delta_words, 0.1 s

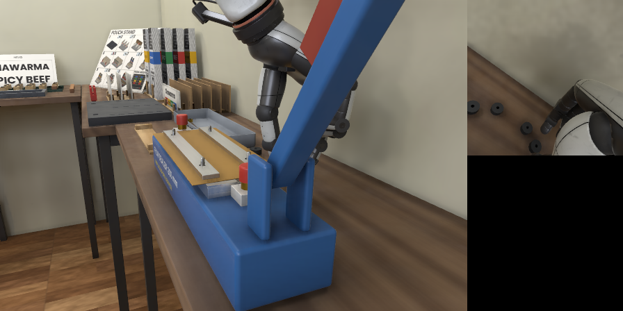R 96 163 510, -1 100 0, 93 1 38, 20, tips 21 37 177, 22 95 178, 9 62 105, -14 57 94, -30 56 84. Base. Camera 205, 0 31 95, 100 0 0

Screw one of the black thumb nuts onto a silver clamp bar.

R down 5 tipaway 0 open 1t500500500i499500500m500500500r500500500l500500500 B500500500
